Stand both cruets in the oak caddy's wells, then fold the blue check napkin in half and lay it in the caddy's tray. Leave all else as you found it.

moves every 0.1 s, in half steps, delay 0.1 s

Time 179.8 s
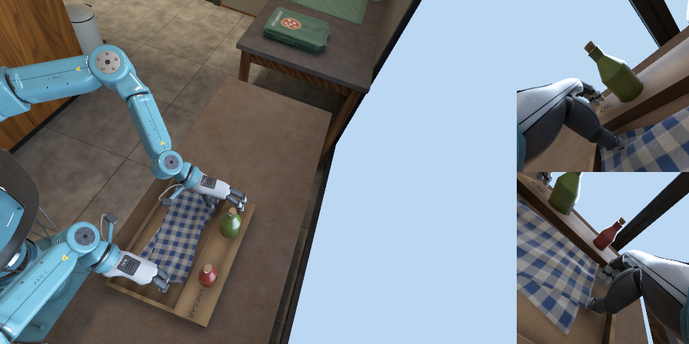C555 R461699297517598494593482467042t515519624i521575625m504575625e405632243 L505696351537593495408537512082t515501625i521404626m504404625e426628409

R490504503
R489504504 Lt501501499
R487502505t500497500
R485502506t500496500e502494503
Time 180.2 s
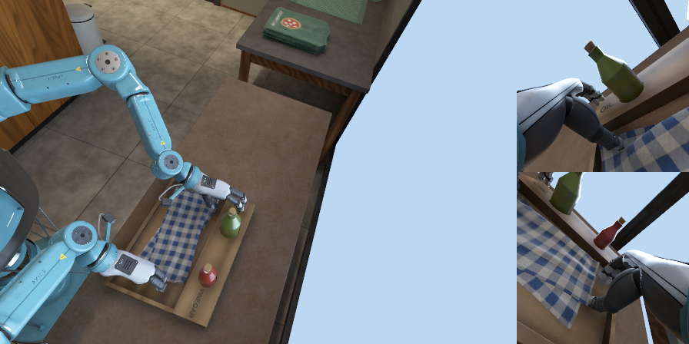C555 R459699297517598494592482466039t515521624i521575625m504575625e405632243 L505696351537593495408537512082t515502625i521404626m504404625e426628409

R485502506 Lt501501499
Rt500496501
L500502500
Rt500496501 Lt500501500
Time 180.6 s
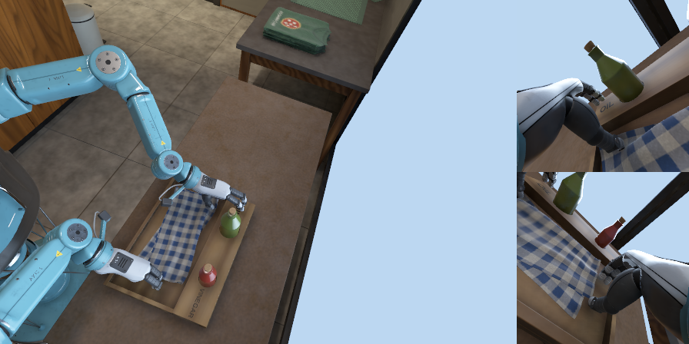C555 R457699298517598494592482466040t515520624i521575625m504575625e405632243 L505696351537593495408537512083t515502624i521404626m504404625e426628409

Rt500496501
hold
R500498500t500495500
R500492500
R504486500 Lt501501501
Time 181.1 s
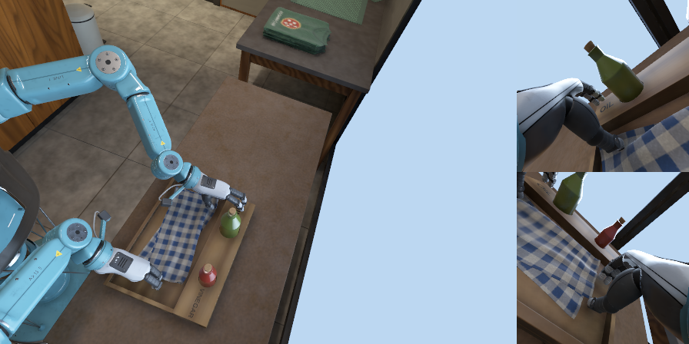C555 R456699298517598494593482466044t515517625i521575625m504575625e405631243 L505696351537593495408537512083t515502624i521404626m504404625e426628410

R510482501t500502500
R516488500t500503500
R521494500
R521502500t500502500
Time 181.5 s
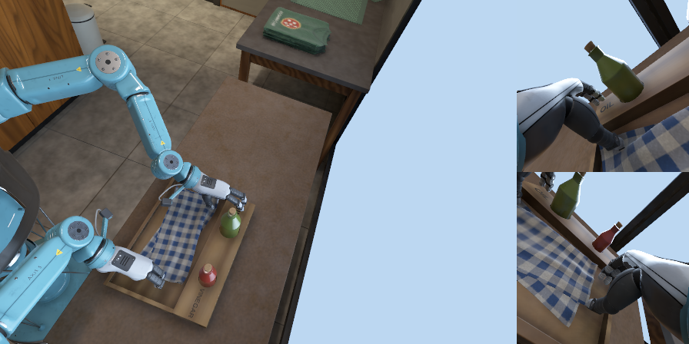C555 R459696298517598494593482466044t515517625i521575625m504575625e405630243 L505696351537593495408537512082t515502625i521404626m504404625e426628410

R517510502
R508514502 Lt500502499
R503516501
R500514500
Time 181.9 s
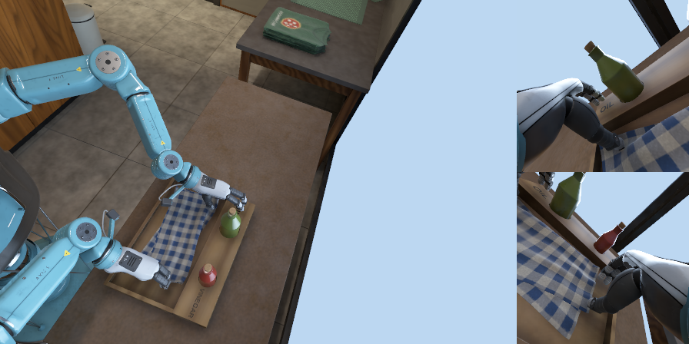C555 R462698299517598494593482467042t515518625i521575625m504575625e405632245 L505696351537593495408537512083t515502625i521404626m504404625e426628410

R500510500
R498506501
R496504500
R494504501e499494503
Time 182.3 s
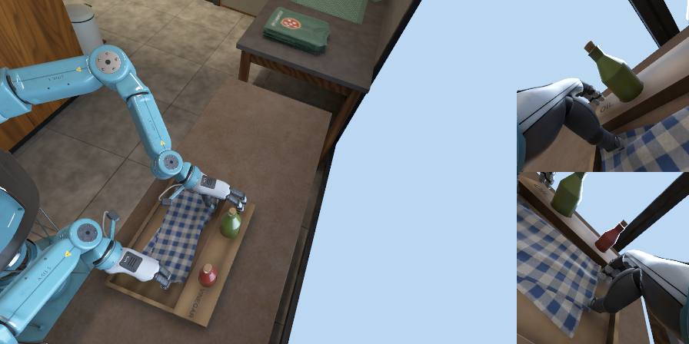C555 R461699299517598494593482467041t515519624i521575625m504575625e405633245 L505696351537593495408538512083t515502624i521404626m504404625e426628410

R490504503 Lt501502500
R486504503t500498500
R486504503
R486504503t500497500
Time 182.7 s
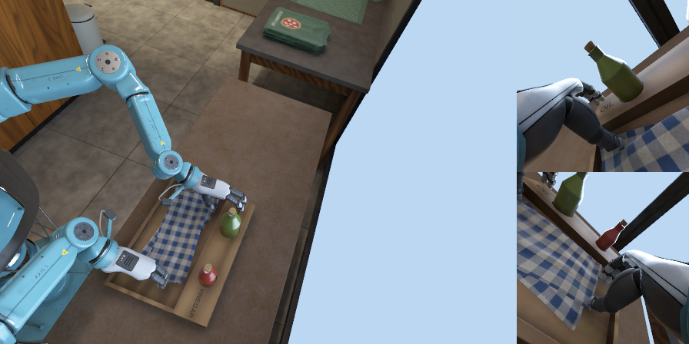C555 R459699299517598494593482466039t515521624i521575625m504575625e405632245 L505696351537593495408537512083t515502625i521404626m504404625e426628409

R487504505t500496500
Rt500495500
R497502502 Lt501503499
Rt500495501
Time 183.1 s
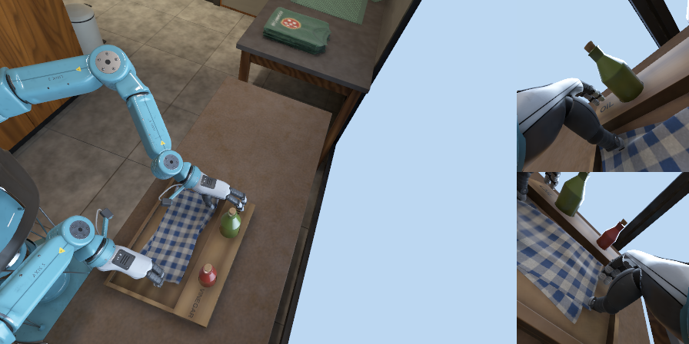C555 R457699300517598494592482466040t515520624i521575625m504575625e405632245 L505696351537593495408537512083t515502625i521404626m504404625e426628409

hold
Rt500496501
R497504499
R494504501
R490504503
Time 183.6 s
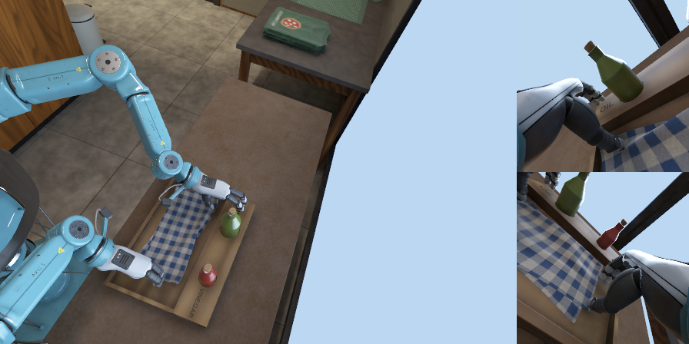C555 R457699300517598494593482466042t515519624i521575625m504575625e405632245 L505696351537593495408537512083t515503624i521404626m504404625e426628409

R489506504 Lt500502500
R487506505
R487504505
R487504505t499496500
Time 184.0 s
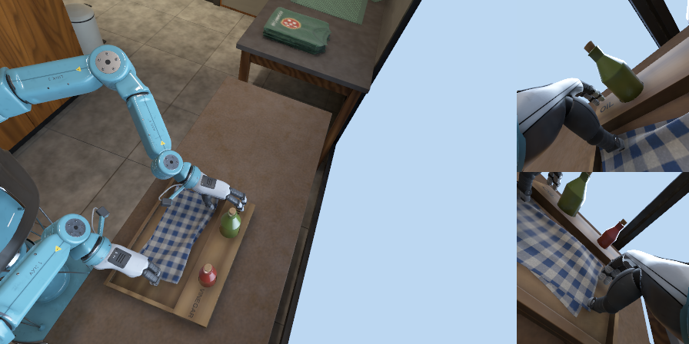C555 R455699301517598494593482466042t515519624i521575625m504575625e405632245 L505696351537593495408537512083t515503624i521404626m504404625e426628409

R490504506
R491506505
hold
R496504500 Lt500502500
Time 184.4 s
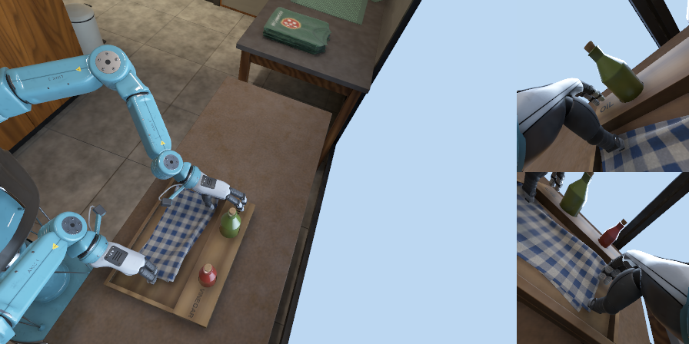C555 R453699302517598494592482466042t515519624i521575625m504575625e405632246 L505696351537593495408537512083t515503624i521404626m504404625e426628409

hold
R498504501
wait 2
R500500500t500496501 L500498500
R500496500 L500494500
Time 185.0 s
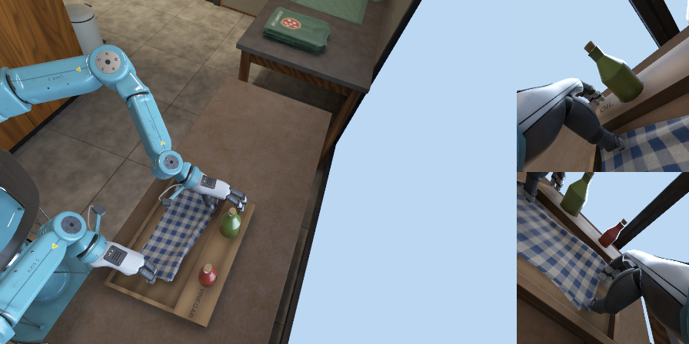C555 R452699302517598494593482466042t515518624i521575625m504575625e405632246 L505696351537593495408537512083t515503625i521404626m504404625e426628409

R500492500 L500490500t500501500
R500488500t501500500 L500488500t500499500
R500484500t501503500e498484501 L500484500
R500482500 L501480502
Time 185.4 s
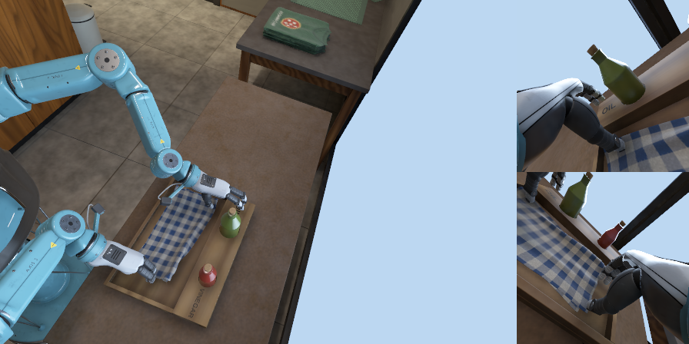C555 R452697302517598494593482467046t515515625i521575625m504575625e405631245 L505694351537593495408538512084t515504624i521404626m504404625e426627410

R500476500t500503499 L499472503t500499500
R501468497 L496466505
R502460496 L493460508
R503458494 L491460512
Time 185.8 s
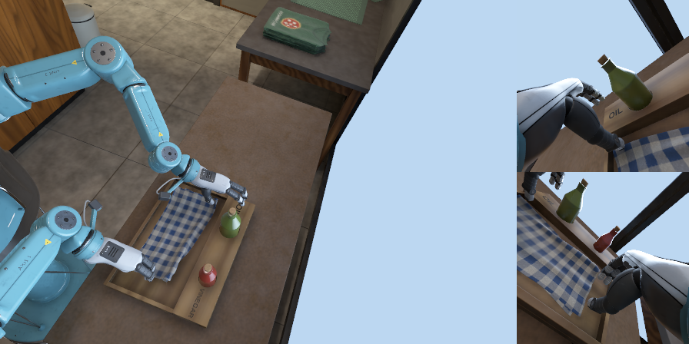C555 R452691302517598494593482467042t515518624i521575625m504575625e405627245 L504687352537593495408538512083t515502624i521404626m504404625e425623411

R502472496 L493474508
hold
hold
hold
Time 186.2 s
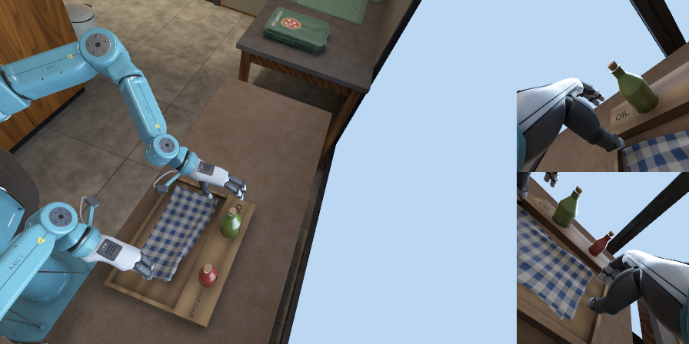C555 R453687301517598494593482467042t515518624i521575625m504575625e403625244 L503683353537593495408538512083t515502624i521404626m504404625e422620413

R510500501501500502500 L497500502
R522500501501500506500 L492500502501502502500t500498500i500502500m500501500
R530504504503500510500e502502508 L489500504t500496500
R534506503504500511500 L487500505499502503500t500498500i500501500m500502500
